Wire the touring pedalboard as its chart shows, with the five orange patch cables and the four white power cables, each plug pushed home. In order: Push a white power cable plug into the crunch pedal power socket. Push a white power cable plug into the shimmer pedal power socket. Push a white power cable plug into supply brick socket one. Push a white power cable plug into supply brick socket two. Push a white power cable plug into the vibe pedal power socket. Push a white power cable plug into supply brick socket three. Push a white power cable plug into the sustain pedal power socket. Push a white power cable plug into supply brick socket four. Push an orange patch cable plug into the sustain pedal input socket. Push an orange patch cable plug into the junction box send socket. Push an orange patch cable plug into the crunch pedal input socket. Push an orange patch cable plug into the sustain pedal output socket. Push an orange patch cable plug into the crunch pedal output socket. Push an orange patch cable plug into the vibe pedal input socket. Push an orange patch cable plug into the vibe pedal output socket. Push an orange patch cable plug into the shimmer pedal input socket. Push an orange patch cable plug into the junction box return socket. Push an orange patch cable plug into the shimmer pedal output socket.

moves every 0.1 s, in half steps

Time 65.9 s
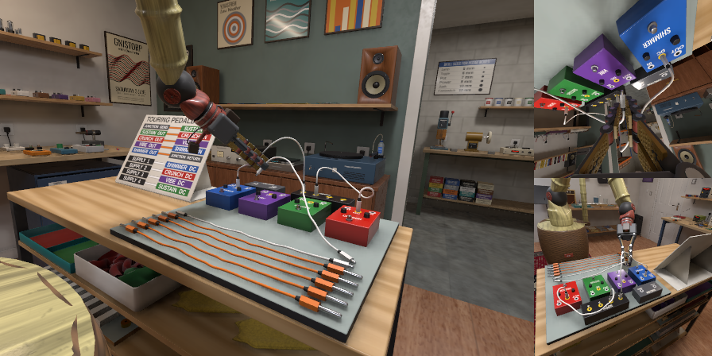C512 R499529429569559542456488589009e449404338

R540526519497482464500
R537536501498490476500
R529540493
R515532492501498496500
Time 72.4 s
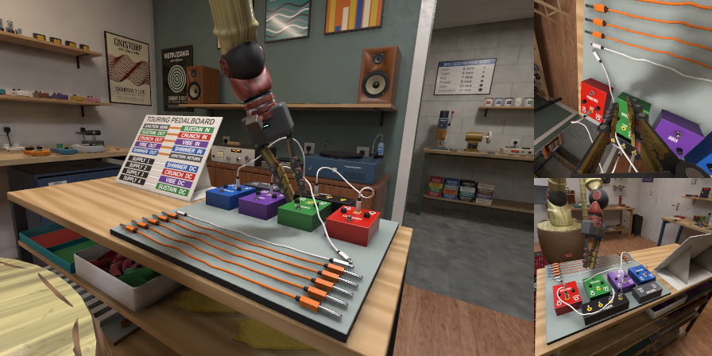C512 R518535390542590508412539526017e467392322

R541512452476466529500
R543516452481464530500
R545520449483464531500
R543528450488460532500
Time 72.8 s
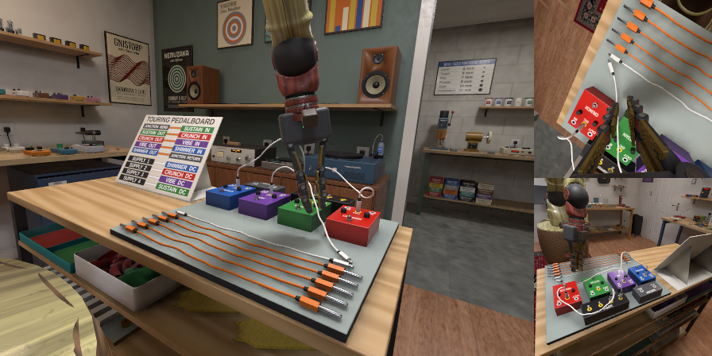C512 R528538380520598502402521497017e479393319

R541532452491460531500
R537534458496468526500
R530534463500478516500
R520528474500490508500
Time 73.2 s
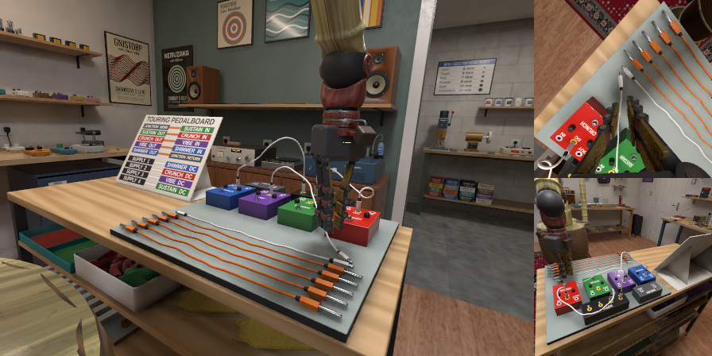C512 R537546371501600501404501473017e491398317

R513516484
R504508493
R501504496
hold
R501502498
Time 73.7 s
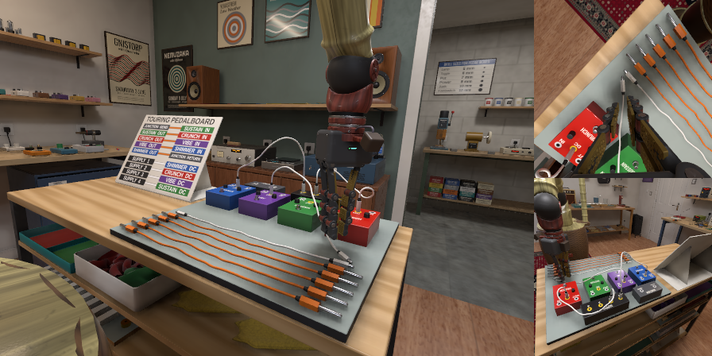C512 R538548370500600500404500473017e494399317

hold
hold
R503504487500498500500
R504508476
R507516471500498500500
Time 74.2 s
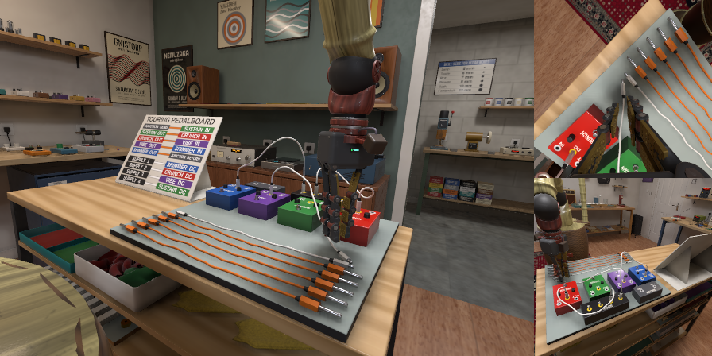C512 R538549367500600500404500472017e494399317

R508522473
R506524482
R502522491
R501518498
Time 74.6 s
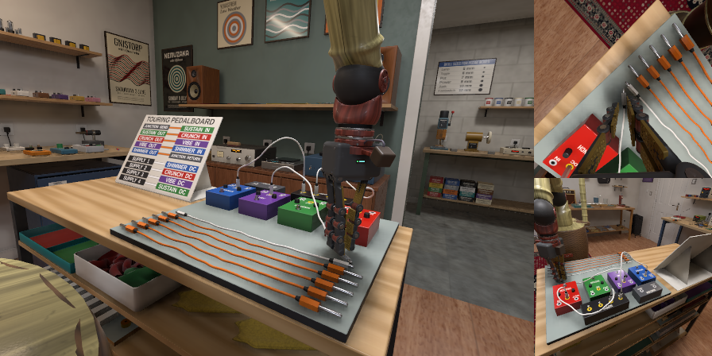C512 R540553364500600500404500471017e497401317

R504516499
R504514499
R504514499
R504514499502498500483
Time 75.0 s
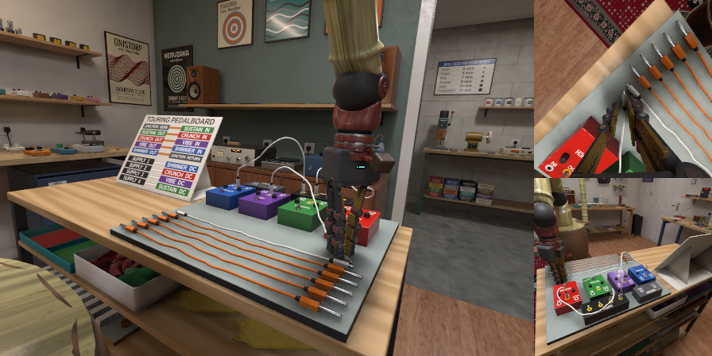C512 R540555364500600500404500471017e498403318

hold
hold
hold
hold
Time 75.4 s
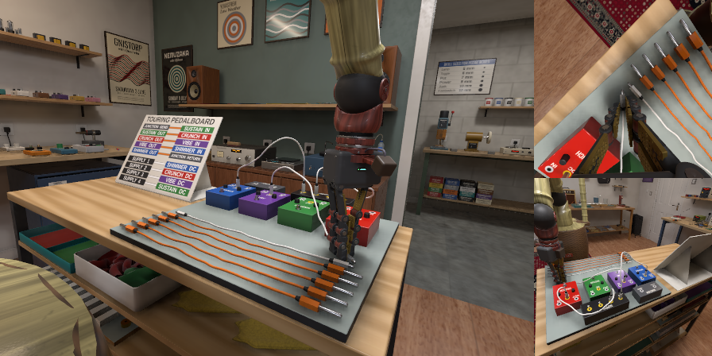C512 R541556364500600500404500471010e498403318

hold
hold
hold
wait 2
R499488496
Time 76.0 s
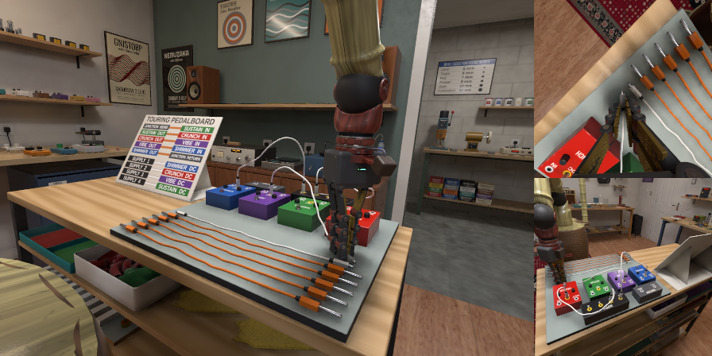C512 R541556364500600501404501471009e498403318

R499466496
R498442499502502500500
R496430501504502499500
R502420522514506498500
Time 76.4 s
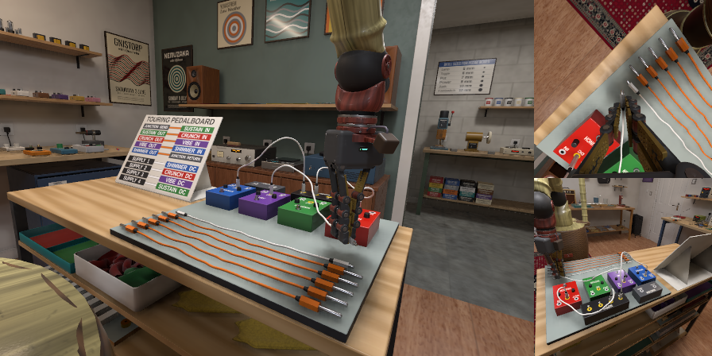C512 R540545364501600502404502471009e494396313

R508420547528512497500
R509434576539516498500
R505454594545516499500
R507470593545516499500
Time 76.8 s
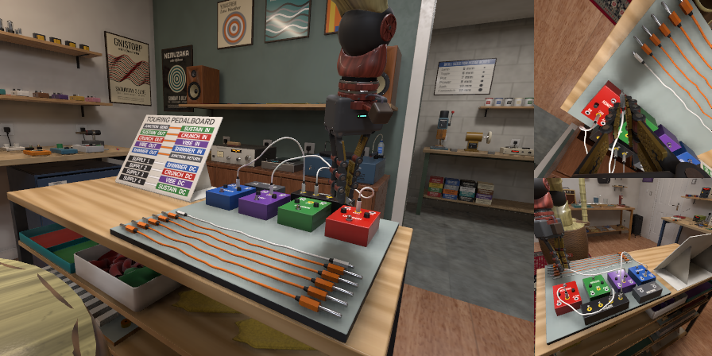C512 R542532376504597523402508481009e489390307

R506480581541514500500
R508482572539514500500
R508482570538512503500
R507484568536512503500
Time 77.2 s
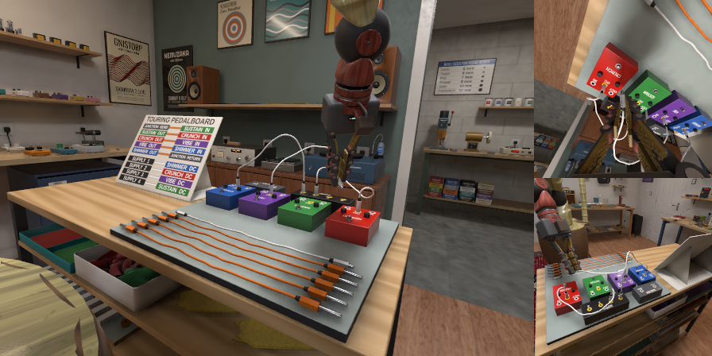C512 R543527396508585551401511496009e489392308

R508486570538510503500
R508486579540510504500
R509490582543512506500
R511502584545512507500
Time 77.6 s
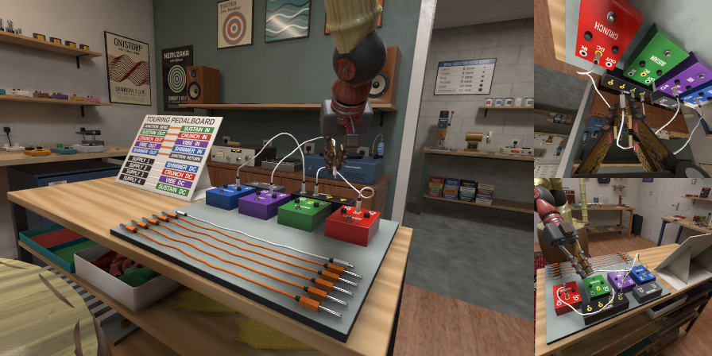C512 R545524413510569572401507507009e492398312

R515518581545510507500
R514534564536508505500
R511546545526506504500
R505548528515504502500
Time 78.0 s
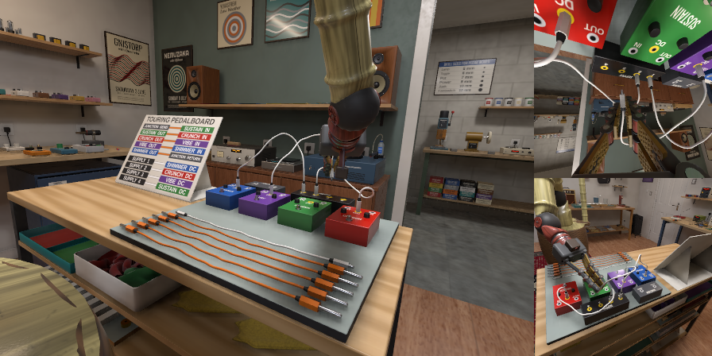C512 R548530428512549586401500514009e498412321

R502544514
R499532504502500500500
R498520500
hold
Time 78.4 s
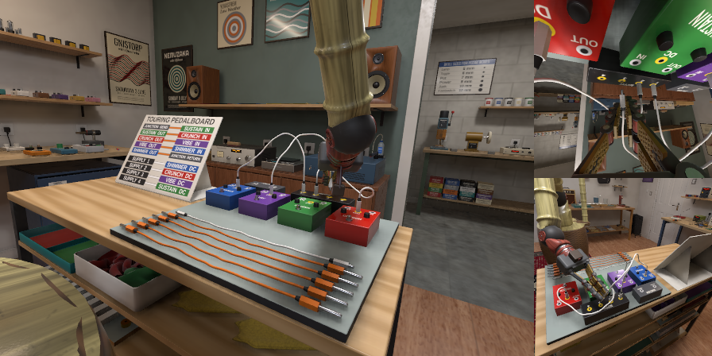C512 R548537430512546588401499514009e501418324

R500506498
hold
hold
hold
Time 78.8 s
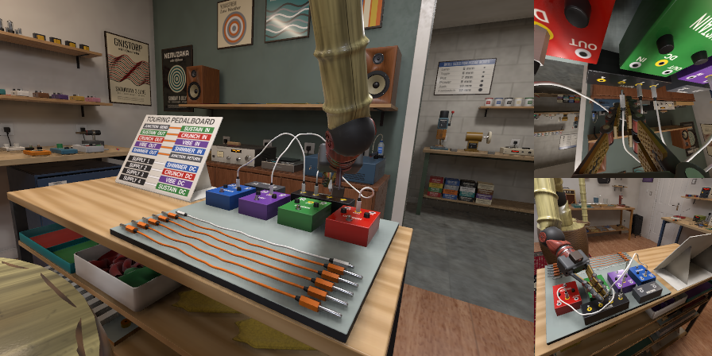C512 R548538430512547588401499514009e501418325

R500508500
R500514500
R498516500
R500514498
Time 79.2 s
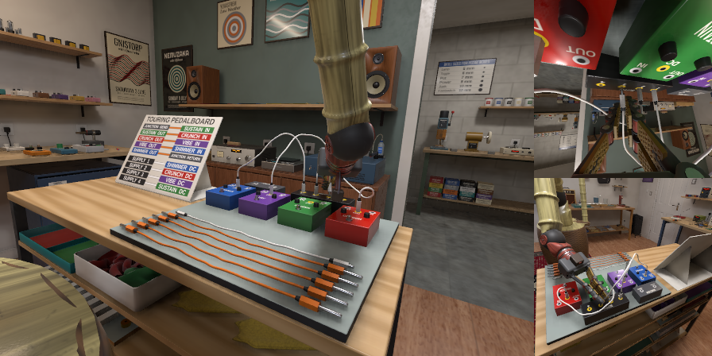C512 R548540431512547588401499514009e501420326

R500512498
R500510498
R499510496
R499510496
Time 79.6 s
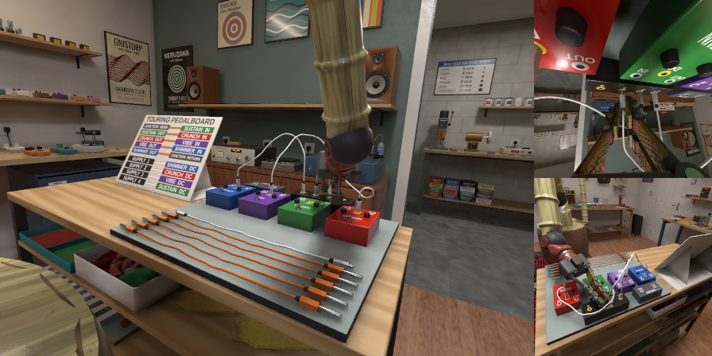C512 R548541431513546588401499514009e502422326

R500512492
R499510488
R497510482
R496510476
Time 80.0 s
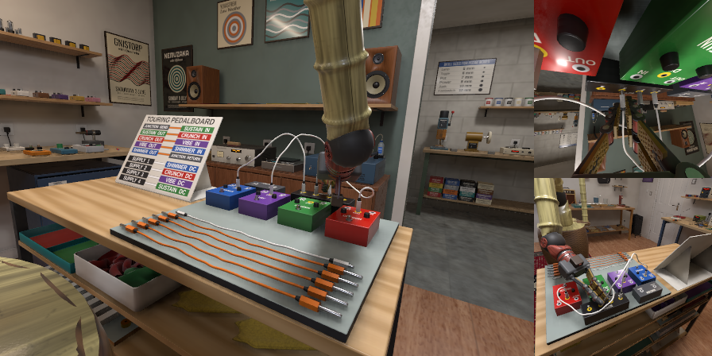C512 R548541430513545588401500514010e502422326

R495510474
R496510476
R496510483
R497510488
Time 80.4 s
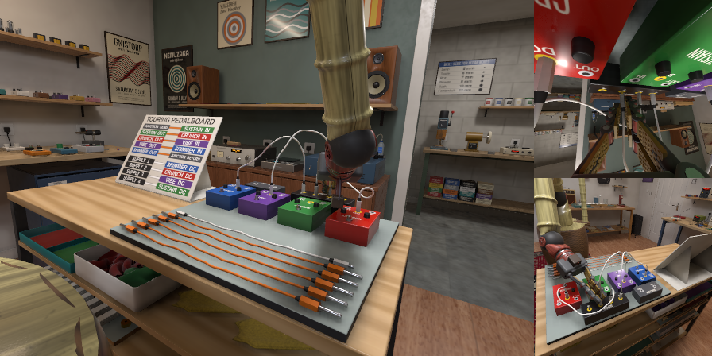C512 R547542427513545588401500514009e502421325

R499510494
R500512498
R500516498
R499522496
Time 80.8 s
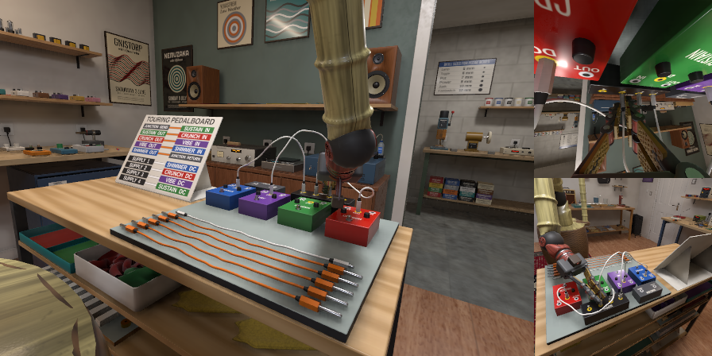C512 R547542427512546588401499514009e502421325

R499526496
R499526494
R499522494
hold
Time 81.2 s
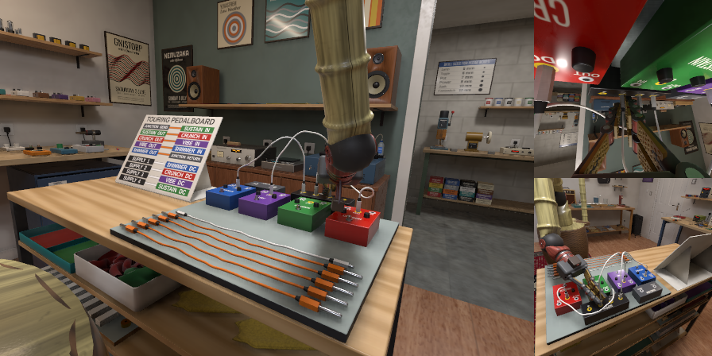C512 R548543427512545589401499514009e503423326

R499514494
R499508494
R499502494
R497500495
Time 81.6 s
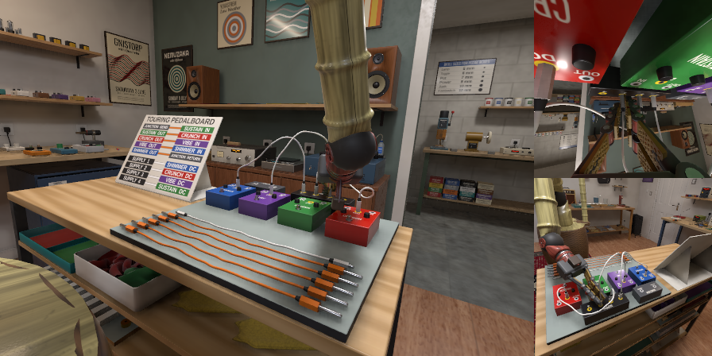C512 R548543427512546588401499514009e503422325

R497498495
hold
hold
R499498494500500500515
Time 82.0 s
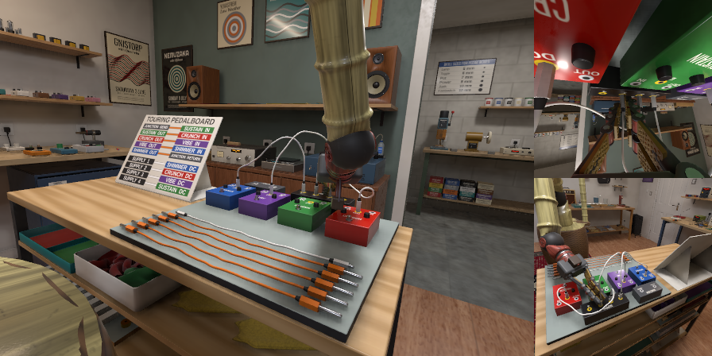C512 R548543427513546588401500515009e502421325

R499498494500500500508
hold
hold
hold
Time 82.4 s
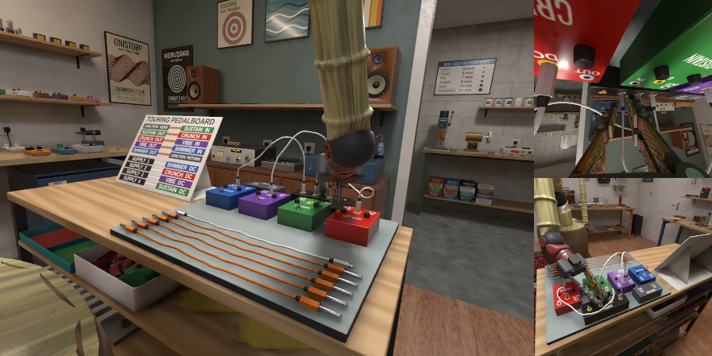C512 R547542427513546588401500515023e502421325

hold
hold
hold
R498496490
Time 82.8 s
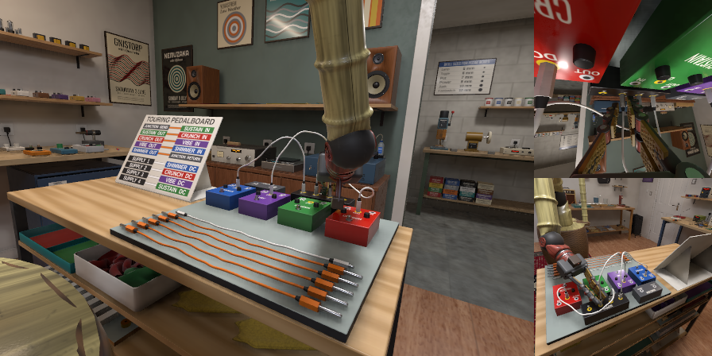C512 R547543427513546588401499515017e502421325

R498488476
R496476462
R494460452
R493446448495498497500
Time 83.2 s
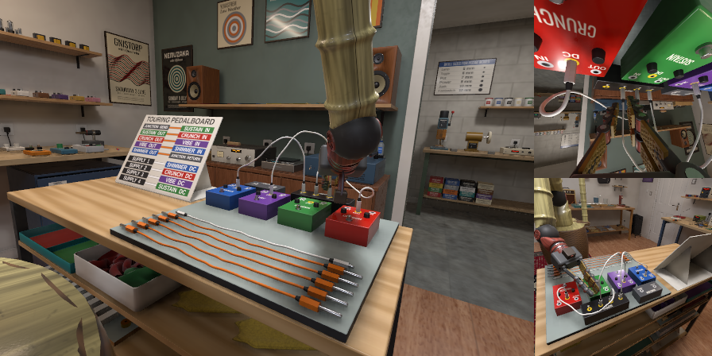C512 R547537420513546588401500515017e501415320

R493434448485494491500
R493432450476486486500
R493440450466480480500e456432449
R490462445461476477500
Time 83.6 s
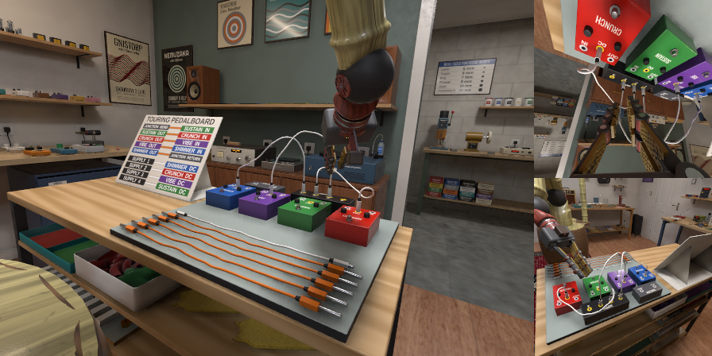C512 R545522408510561578401514502017e493400308

R484486436459474476500
R480510431457472478500
R480526429458470480500
R480536431458468482500
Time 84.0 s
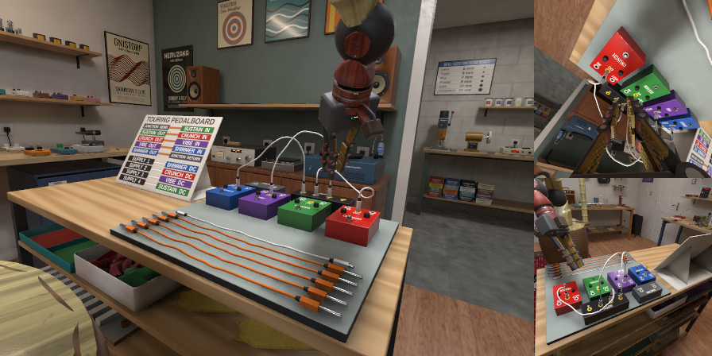C512 R541524394507581559407526476017e487391303

R479540433459466484500
R479542433459466486500
R478544431460464488500
R479546433460462490500
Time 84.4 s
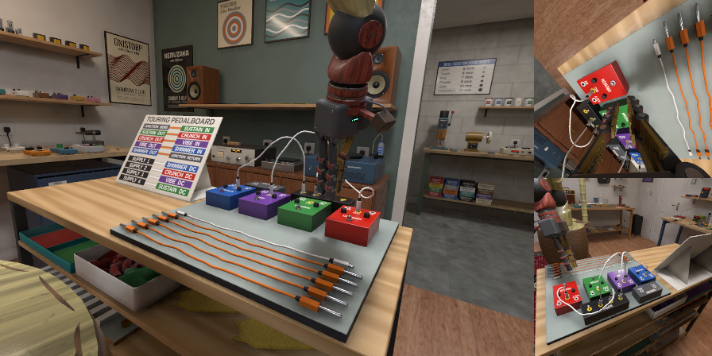C512 R536532380504594535420524445017e486390304

R480548437461462492500
R481548441461462493500
R480548439460462498500
R483546442467468500500
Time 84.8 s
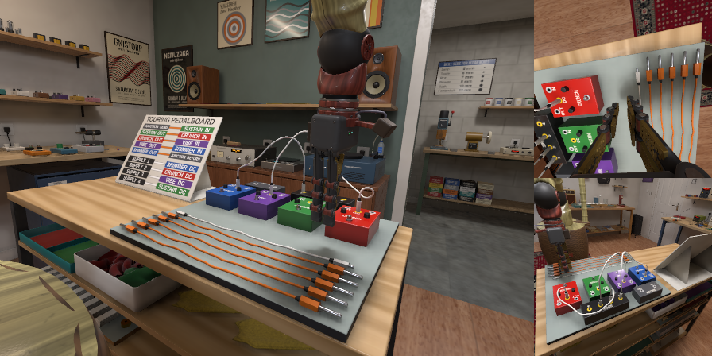C512 R532542368500600509439507421017e487393309

R487542450477478500500
R488534462487488499500
R491522473
R494512483
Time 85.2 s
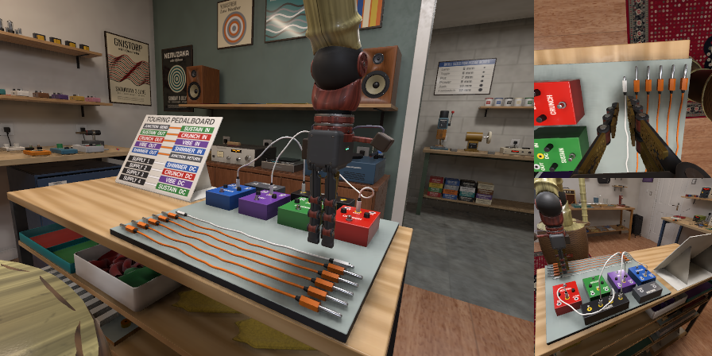C512 R530548361500600501445501416017e489395312

hold
R499502496
hold
R500502498
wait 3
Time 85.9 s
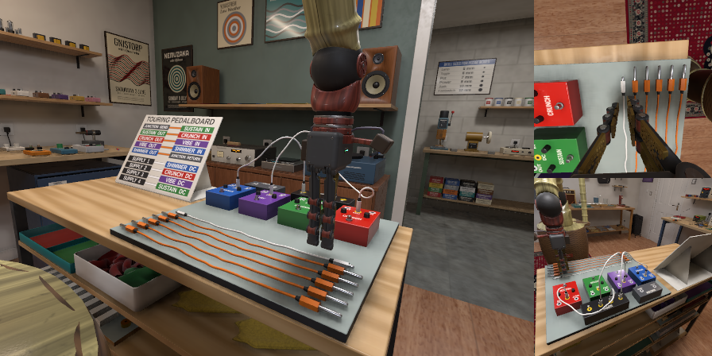C512 R529548361500600501445501416017e489395312

R510504491
R518508483
R524516479
R520522482500498500500
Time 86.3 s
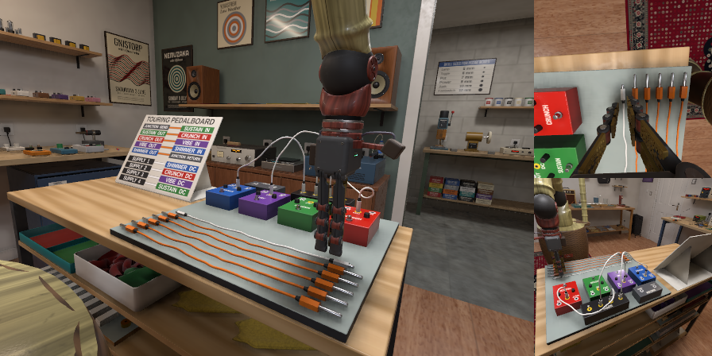C512 R533550358500600501445501416017e491396312

R514524490
R505522497
R502518500
R502514501500500500500
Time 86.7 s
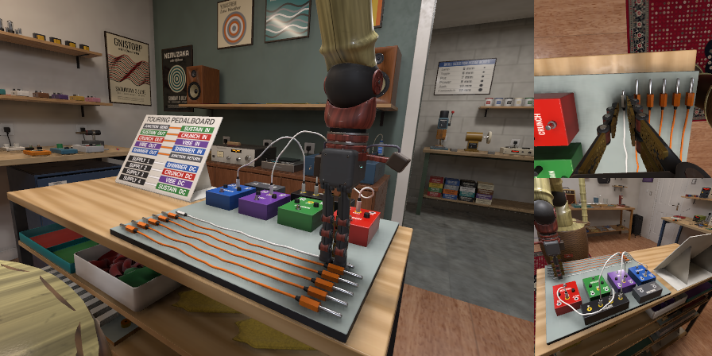C512 R535555358500600501446501416017e494399313

R502514501
R500514502
hold
R500508500500500500492
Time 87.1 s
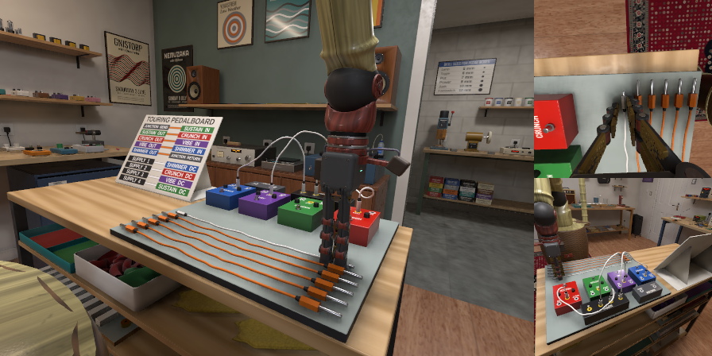C512 R535556358500600500446500416017e495400314

R500508500500500500492
R500508500502500500492
hold
hold
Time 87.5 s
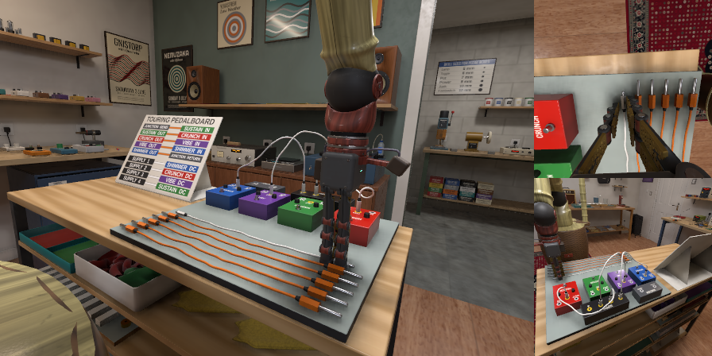C512 R535556358500600501446501416015e495400314

R500508500500500500493
R500508500500500500495
R500506500502500500495
R500506498502500500495
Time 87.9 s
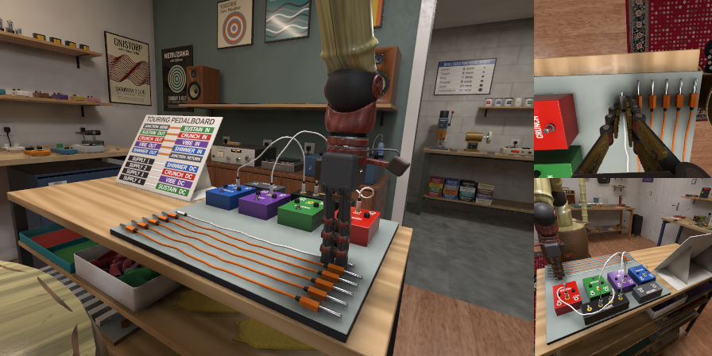C512 R535556358500600501446501416009e496401315

hold
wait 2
R500488498
R500466498
R500440498502502500500
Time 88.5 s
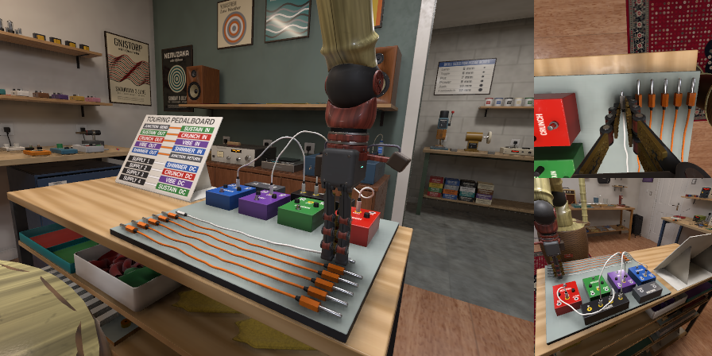C512 R535553358500600501446501416009e494398313

R496426501506506499500
R484426519516518498500
R470438537529530499500
R462456553535536501500
